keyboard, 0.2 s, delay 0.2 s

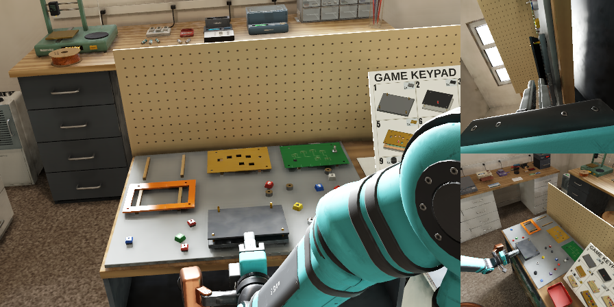R -1 630 761, -4 0 100, 0 100 0, 7. Base. Camera 1412, -3 49 87, 100 6 0

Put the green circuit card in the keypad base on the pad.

> a1 r4 w3
